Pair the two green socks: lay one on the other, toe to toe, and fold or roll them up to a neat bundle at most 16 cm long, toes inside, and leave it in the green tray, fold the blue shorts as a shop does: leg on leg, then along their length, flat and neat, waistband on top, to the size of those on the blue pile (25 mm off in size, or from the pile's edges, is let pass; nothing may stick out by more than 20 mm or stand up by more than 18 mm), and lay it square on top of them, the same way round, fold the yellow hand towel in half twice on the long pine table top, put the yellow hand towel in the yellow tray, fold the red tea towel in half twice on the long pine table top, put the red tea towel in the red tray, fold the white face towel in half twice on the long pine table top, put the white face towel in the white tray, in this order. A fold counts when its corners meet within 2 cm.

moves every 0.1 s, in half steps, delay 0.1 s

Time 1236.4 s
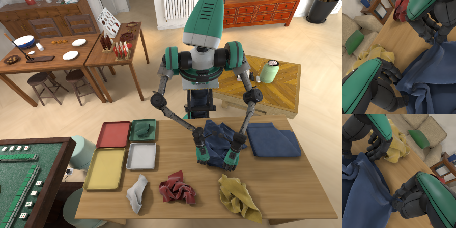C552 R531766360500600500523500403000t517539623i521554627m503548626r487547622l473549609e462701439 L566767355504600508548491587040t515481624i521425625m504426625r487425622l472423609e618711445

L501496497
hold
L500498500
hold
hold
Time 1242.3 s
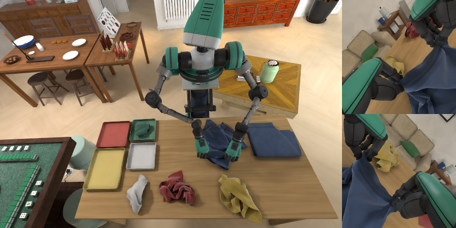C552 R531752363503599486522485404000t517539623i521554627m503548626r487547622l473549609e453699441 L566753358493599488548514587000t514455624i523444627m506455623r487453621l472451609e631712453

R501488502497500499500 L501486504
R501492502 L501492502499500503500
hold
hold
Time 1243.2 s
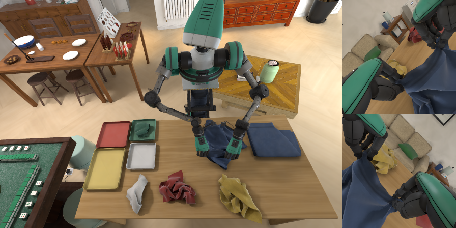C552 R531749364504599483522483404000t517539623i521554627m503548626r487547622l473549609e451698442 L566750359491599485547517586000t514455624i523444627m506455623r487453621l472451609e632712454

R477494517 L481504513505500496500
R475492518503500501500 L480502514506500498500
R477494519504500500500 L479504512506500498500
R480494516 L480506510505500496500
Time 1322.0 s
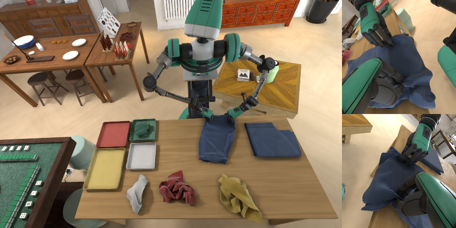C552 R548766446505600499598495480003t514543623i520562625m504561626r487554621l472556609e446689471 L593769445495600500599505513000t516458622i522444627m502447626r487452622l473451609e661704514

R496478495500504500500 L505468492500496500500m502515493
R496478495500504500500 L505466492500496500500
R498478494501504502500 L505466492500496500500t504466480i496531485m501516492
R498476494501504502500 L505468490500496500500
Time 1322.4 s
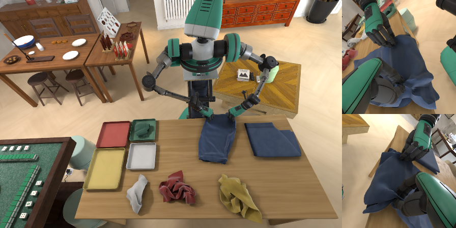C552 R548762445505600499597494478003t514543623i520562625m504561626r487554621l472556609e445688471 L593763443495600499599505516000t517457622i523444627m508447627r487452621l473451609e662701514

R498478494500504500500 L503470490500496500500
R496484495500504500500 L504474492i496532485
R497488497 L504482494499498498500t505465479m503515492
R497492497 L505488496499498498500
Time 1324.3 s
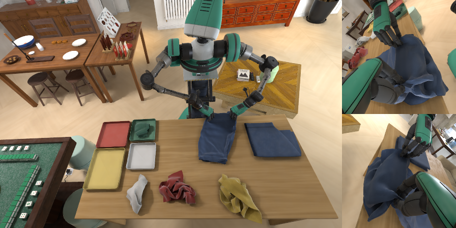C552 R547753440505600498595495469003t514543623i520562625m504561626r487554621l472556609e444684471 L592751436494600499597506523000t516458623i522444627m503449627r487452621l473451609e662700510

R491480482500508500500 L498474477499494498500
R493482481500508500500 L500474477499494498500
R493482481501508502500 L500474477
R492484484499506503500 L499476479500496500500
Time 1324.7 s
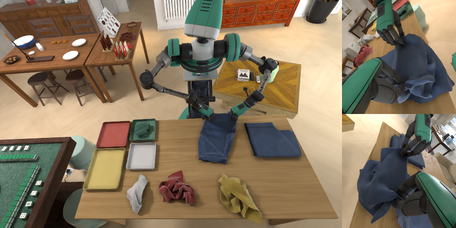C552 R546749436506600498594494465003t514544623i520562625m504562626r487554621l472556609e443682471 L591746431494600499596506527000t516458623i522444627m503449627r487452621l473451609e661701507

R493486488498506501500 L500480483499496498500
R495490491 L502486489499496498500
R494494496 L504490492
R495498498501502502500 L504494494
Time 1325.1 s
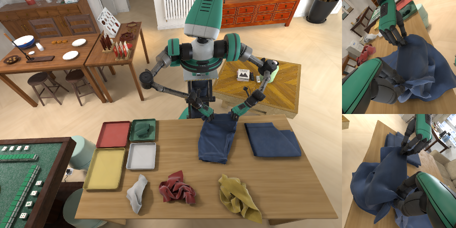C552 R545746433505600498592494462003t514544623i520562625m504562626r487554621l472556609e443681471 L590742428494600499596506529000t516458623i522444627m503449627r487452621l473451609e659702504

hold
hold
R496500500
hold
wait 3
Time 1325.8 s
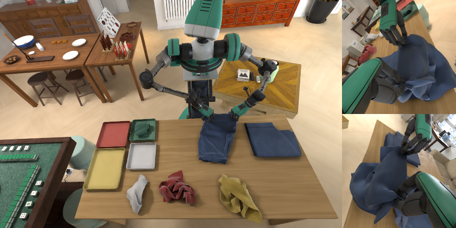C552 R545746433505600498592495461003t514544623i520562625m504562626r487554621l472556609e443681471 L590742427494600499596506529000t516458623i522444627m503449627r487452621l473451609e659702504

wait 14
R496502501 L504500500
R498502505 L505504502
R497506510501498502500 L507510506499502498500
R498508511501496502500 L506514511
R499512513500496500500 L507518514499504498500
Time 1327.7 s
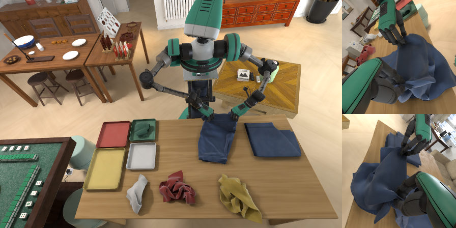C552 R545747434505600498592495462003t514544623i520562625m504562626r487554621l472556609e443681471 L590743429494600499596506528000t516458623i522444627m503449627r487452621l473451609e659702504

R499514515500496500500 L508520516499504498500
R499516515500494500500 L506524517500504500500
R501518515501494502500 L504524518500504500500
R501520515501496502500 L504526518499506498500
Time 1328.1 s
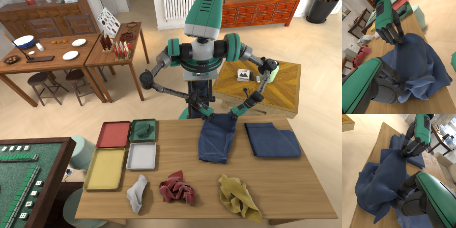C552 R546750437505600498594494466003t514544623i520562625m504562626r487554621l472556609e443682471 L591748432494600499597506525000t516458623i522444627m503449627r487452621l473451609e660702507

R501520515500496500500 L504526518499506498500
R501520515500496500500 L504526516
R501522515500496500500 L504526516500504500500e505494509
R500522513500496500500 L503526514500504500500
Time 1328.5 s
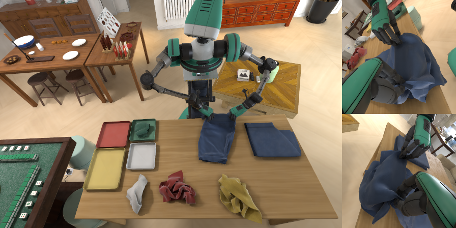C552 R547754440505600498595495469003t514544623i520562625m504561626r487554621l472556609e443684471 L591754436494600499598506521000t516458623i522444627m503449627r488453621l473451609e661702509

R500522513500496500500e506504498 L503526514499504498500
R502524510501496502500 L501528515499504498500
R501526508 L501528515
R501528508500496500500 L500528513500502500500
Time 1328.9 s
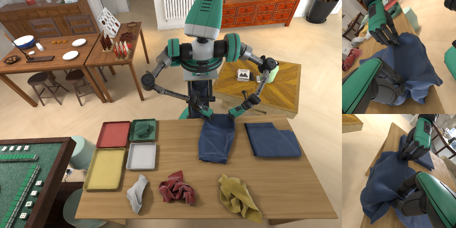C552 R547759442505600499596495472003t514544623i520562625m504561626r487554621l472556609e444686471 L591760439495600499598505518000t516458623i522444627m503450627r488453621l473451609e661702511

R501528508 L500528513500504500500
R501526508500498500500 L500524511
R502522506 L499520509500502500500
R501514504500498500500 L500514506
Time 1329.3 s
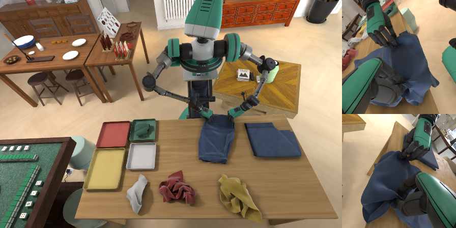C552 R547765444505600499596495474003t514544623i520561625m504561626r487553621l472556609e445689471 L591765441494600499598506516000t516458623i522444627m503450626r488453621l473451609e661703512

R501508502 L501508504
R500504500 L501504502
hold
hold
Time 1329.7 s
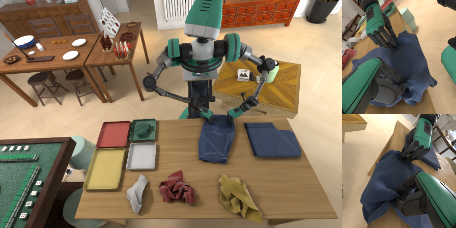C552 R548767444505600499597495474003t514544623i520561625m504561626r487553621l472556609e446690471 L591767442494600499599506516000t516458623i522444627m503450626r488453621l473451609e661704513

hold
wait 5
L502502499
L506504498
L507506497
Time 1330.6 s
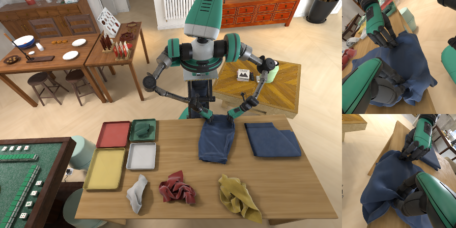C552 R548767444505600499597495474003t514544623i520561625m504561626r487553621l472556609e446690471 L591767442494600499599506516000t516458623i522444627m503450626r488453621l473451609e661704513

L510506498
L510506498
R498500501 L510506498
hold
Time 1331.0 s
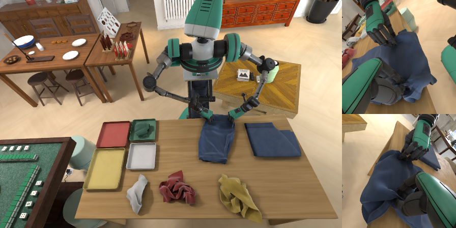C552 R548767444505600499597495474003t514544623i520562625m504561626r487553621l472556609e446690471 L593768441494600499599506516000t516458623i522444627m503450627r488453621l473451609e661704513

L506504500
hold
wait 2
Lt504469483i496527487m502511493r500498501l499498501
Lt501490495i498509496m501495498r499491501l497487502
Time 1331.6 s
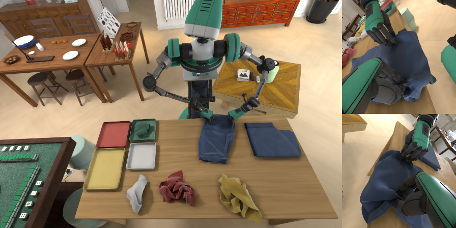C552 R548767444505600499597495474003t514544623i520562625m504561626r487553621l472556609e446690471 L593769441494600499599506516000t516458623i522444627m503450627r488453621l473451609e661704513

Lt499517502i499487499m500478501r499475501l498475501
Lt498527502i499480499m500477500r499469501l500474500
Lt499531502i499480498m500482498r501479499l502482499
Lt499518501i499483498m500489498l502491499
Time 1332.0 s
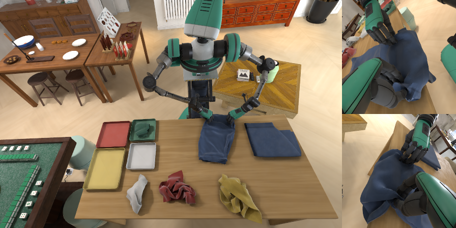C552 R547767444505600499597495474003t514544623i520561625m504561626r487553621l472556609e446690471 L594769441494600499599506516029t515474624i521430626m504429627r486426623l471426610e661704513

Lt500505500i500495499m500495499
hold
Li500502501
hold
Li500501500
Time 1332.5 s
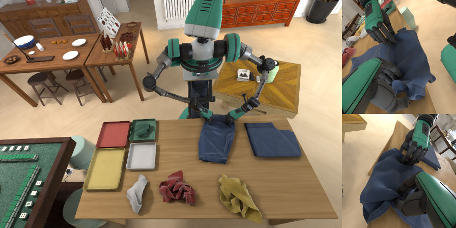C552 R547767444505600499597495474003t514544623i520561625m504561626r487553621l472556609e446690471 L594769441495600499599506516047t515484624i521422626m504422625r488423621l472420609e661704513

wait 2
L500496500t500497500i500503500m500502500r500503500l500502500
L500490500t500496500i500502500m500501500r500505500l500505500
L502482499t501486498i500507499m500503499r500505500l500505500
L504478499500498500500t500498500i500501500m500501500r500501500l500502500
L504472500500494500500t500490498i500506499m500504499r500504500l500504500
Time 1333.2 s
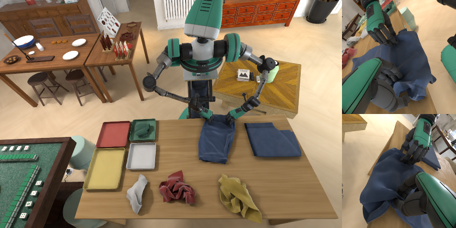C552 R547767444505600499597495474003t514544623i520561625m504561626r487553621l472556609e446690471 L594767441494600499599506516040t515479624i521426625m504424625r488427621l472425609e661703513

L504468500500492500500t499506501i500498501m500501501r500498500l500498500
L504472500500492500500
L505478502500492500500
L505482502500488500500i500499500
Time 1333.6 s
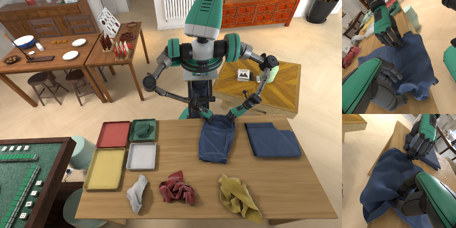C552 R547767444505600499597495474003t514544623i520561625m504561626r487553621l472556609e446690471 L595761441495600499598505521037t515478624i521427626m504426625r488427621l472424610e663699514

L505484502500486500500
L505488502500484500500
L505488502500482500500
L506488504500480500500
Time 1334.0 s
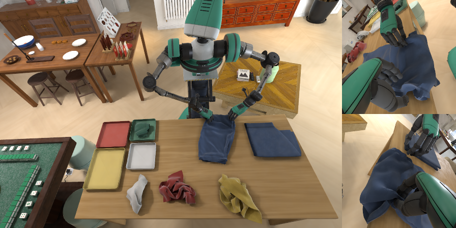C552 R547767444505600499597495474003t514544623i520561625m504561626r487553621l472556609e446690471 L596758442495600498595505531040t515481624i521426626m504426625r488425621l472423609e666694516

L507490506500478500500
L507490506500474500500
L507490506500472500500
L507492508500470500500
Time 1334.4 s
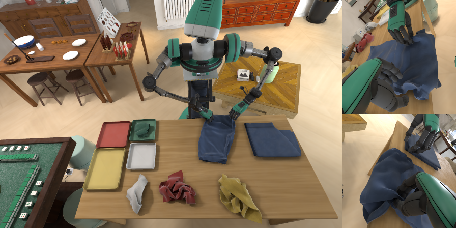C552 R547767444505600499597495474003t514544623i520561625m504561626r487553621l472556609e446690471 L597756442495600498589505546040t515481624i521426626m504426625r488425621l472423609e668686518

L505494509500468500500
L505494509500466500500
L505494509500464500500
L504496511500468500500
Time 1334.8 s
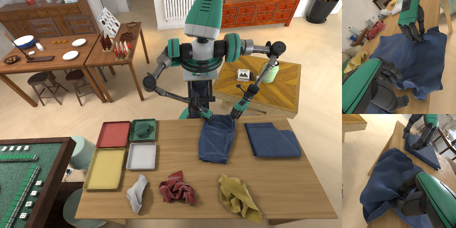C552 R547767444505600499597495474003t514544623i520561625m504561626r487553621l472556609e446690471 L599754444496600496575505566040t515481624i521426626m504426625r488425621l472423609e670675519

L503498509501472502500
L502500506501480502500
L501498502500488500500
L501500502500494500500
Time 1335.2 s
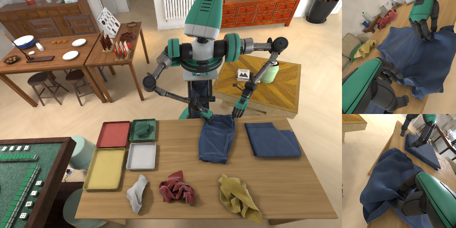C552 R547767444505600499597495474003t514544623i520561625m504561626r487553621l472556609e446690471 L600754446496600496561506579040t515481624i521426626m504426625r488425621l472423609e670669519

hold
hold
hold
L500502500500498500500
L499506503500496500500
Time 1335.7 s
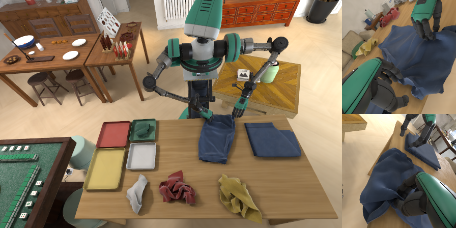C552 R547767444505600499597495474003t514544623i520561625m504561626r487553621l472556609e446690471 L600754446496600496558506581040t515481624i521426626m504426625r488425621l472423609e670668519

L498512505500494500500
L498518507499492498500
L497524510500488500500
L495526510500488500500
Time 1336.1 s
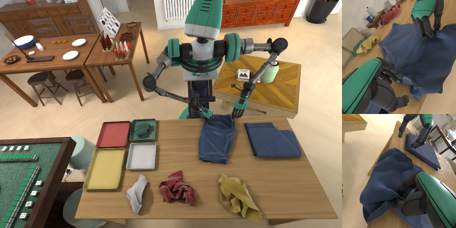C552 R547767444505600499597495474003t514544623i520561625m504561626r487553621l472556609e446690471 L600757447497600495555505583040t515481624i521426626m504426625r488425621l472423609e671671519

L495526510500488500500
L496526508500490500500
L498524505
L497522503500498500500
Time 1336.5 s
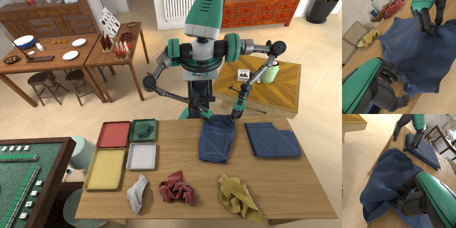C552 R547767444505600499597495474003t514544623i520561625m504561626r487553621l472556609e446690471 L599762449497600495548506588040t515481624i521426626m504426625r488425621l472423609e670676520

L499522503
L500520500
L502518499
L502518499
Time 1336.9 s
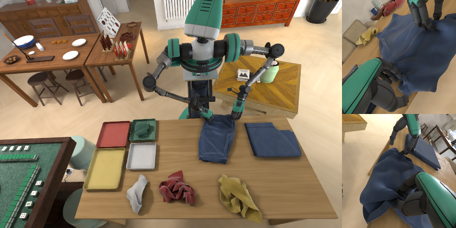C552 R547767444505600499597495474003t514544623i520561625m504561626r487553621l472556609e446690471 L598767449497600495547505588040t515481624i521426626m504426625r488425621l472423609e670681521

L500516500
L498514501
L500512500
L500508500
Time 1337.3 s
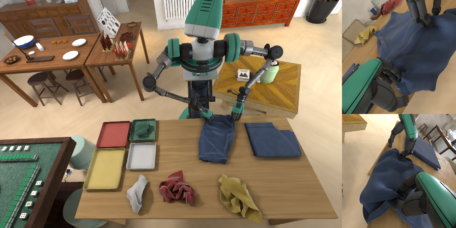C552 R547767444505600499597495474003t514544623i520561625m504561626r487553621l472556609e446690471 L598771449497600495547506588040t515481624i521426626m504426625r488425621l472423609e669685521

L500506500
Li500499500
hold
hold
Lt500494500i500504500m500505500r500505500l500504500
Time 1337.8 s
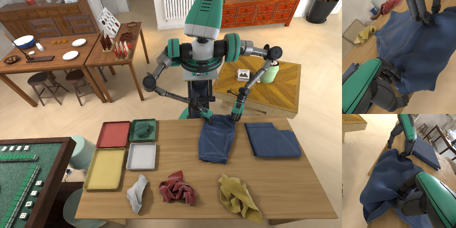C552 R547767444505600499597495474003t514544623i520561625m504561626r487553621l472556609e446690471 L598772449497600495547506588040t515481624i521426625m504426625r488425621l472423609e669686522

hold
Li500504500m500505500r500505500l500504500
Lt500495500i500505500m500506500r500505500l500505500
Lt500496500i500505500r500505500
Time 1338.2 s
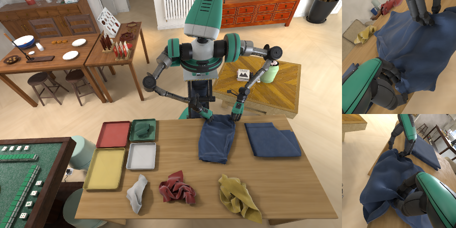C552 R547767444505600499597495474003t514544623i520561625m504561626r487553621l472556609e446690471 L598772449497600495547506588031t515475624i521428625m504431626r488430621l472427609e669686522

Lt500496500i500505500m500506500r500505500l500505500
Lt500495500i500506500m500506500r500505500l500505500
Li500506500m500506500r500505500l500506500
Lt500496500i500506500m500506500r500505500l500506500
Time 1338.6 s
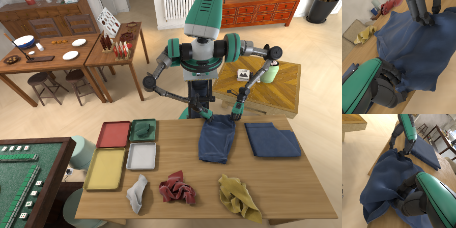C552 R547767444505600499597495474003t514544623i520561625m504561626r487553621l472556609e446690471 L598771449497600495547506588021t515470625i521432626m504437626r488437621l472434610e669686522

Lt500495500i500507500m500506500r500505500l500506500
Lt500495500i500508499m500507499r500505500l500506500
Lt500495500i500506499m500507499r500505500l500506500
Lt500494500i500502499m500507499r500505500l500506500
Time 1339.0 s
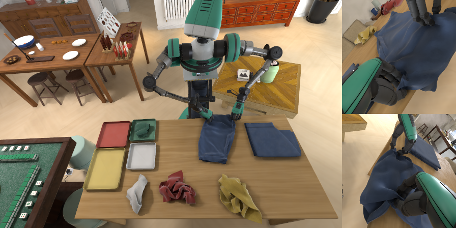C552 R547767444505600499597495474003t514544623i520561625m504561626r487553621l472556609e446690471 L598771449497600495547506588010t515466625i521437626m504444626r488443622l472441610e669686522

Lt500494499m500506499r500505500l501506500
Lt500493499m500507499r500505500l501506500
Lt500492499m500507499r500505500l501506500
Lt500494500m501502499r500505500
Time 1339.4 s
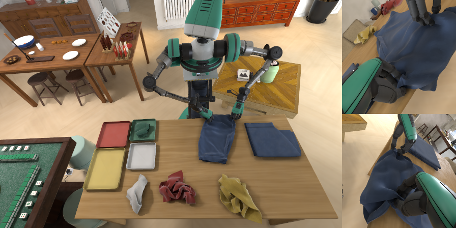C552 R547767444505600499597495474003t514544623i520561625m504561626r487553621l472556609e446690471 L598771449497600495547506588005t516463625i521438625m503448627r488449622l473448610e669686522

Lt500489497i500505499m501505498r500501500l500500499
Lt501481492i499510497m501507496r500501500
Lt502476489i499513496m501510495
R500498500 L500500500
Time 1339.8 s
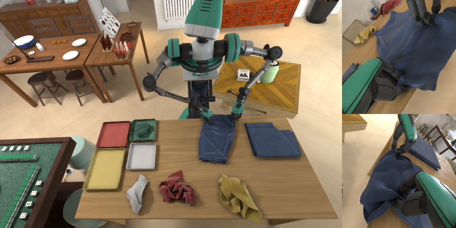C552 R547767444505600499597495474003t514544623i520561625m504561626r487553621l472556609e446690471 L598771449497600495547506588000t516459625i521441625m503449627r488452622l473450609e669685522

R500494500 L502492499
R501492497 L501482497
R501488497 L500472494
R499486498 L501464491
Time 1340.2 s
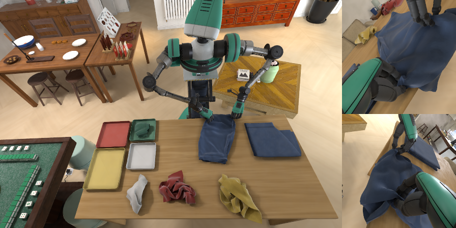C552 R547766444505600499597495474003t514544623i520561625m504561626r487553621l472556609e446689471 L599769448497600495547506588000t516458624i521441625m504449627r488452622l473449609e669684521

R499484498500502500500 L500462489
R499484496 L501462487
R500484494500502500500 L501462487
R500484494500504500500 L501462487
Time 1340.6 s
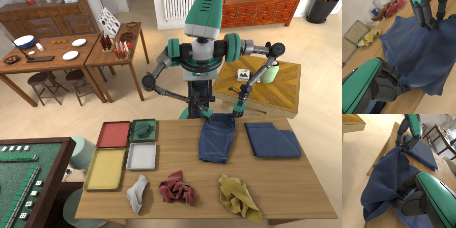C552 R547762443505600499596495473003t514544623i520561625m504561626r487553621l472556609e445688471 L599761446497600495547506588000t516458624i521441625m504449626r488452622l473449609e670679520

R500484494 L503464484
R500484494500502500500 L502466482
R499482492500502500500 L500466483
R497482493500504500500 L500466483
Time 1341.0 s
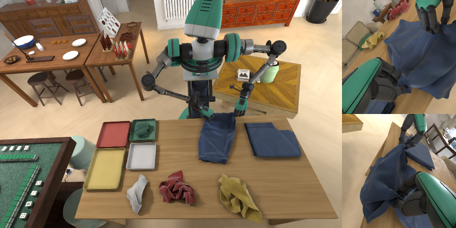C552 R547759442505600499596495471003t514544623i520561625m504561626r487553621l472556609e445687471 L599754443497600495547505588000t517458624i521441625m504449626r488452622l473449609e670675519

R497482491500504500500 L501468480
R498484488500504500500 L500468478
R497482486500506500500 L499468475
R495482487500506500500 L497472474
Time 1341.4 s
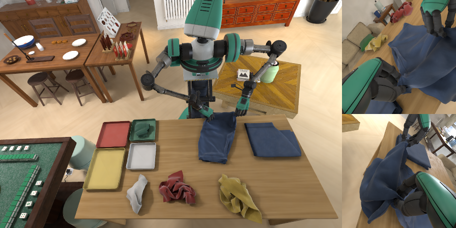C552 R547756439505600499595495469003t514544623i520561625m504561626r487554621l472556609e444685471 L599747438497600495547505588000t517458624i521441625m504449626r488452622l473449609e670675519

R495482487500506500500 L498472473
R496484484500506500500 L497472474
R496484484500506500500 L497474474
R495486487500506500500e499486498 L498478473
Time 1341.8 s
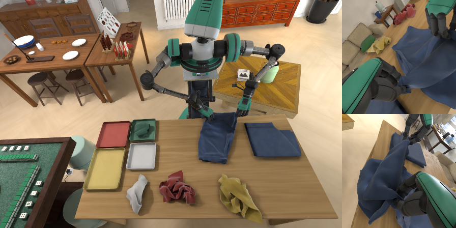C552 R546752436505600498593495464003t514544623i520561625m504561626r487554621l472556609e443684471 L599741432497600495547505588000t517458624i521441625m504449626r488452622l473449609e669680517

R496488489498506501500 L499484479
R497492493 L500490487
R499496496 L500494496
L499496498
